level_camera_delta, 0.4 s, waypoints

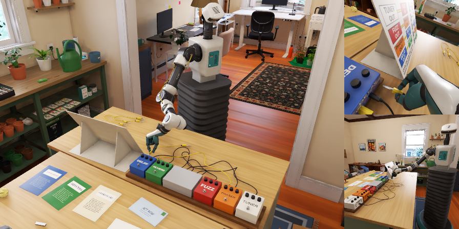R -120 995 1392, -10 94 -32, -87 7 48, 2, tips 15 34 124, 16 56 126, 7 45 63, -10 43 56, -22 42 51. Base. Camera 1051, 0 48 88, 100 0 0

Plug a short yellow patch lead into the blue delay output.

R497505494500503501498t501508498i502492497m500500500r500500500l501500501 B500500500
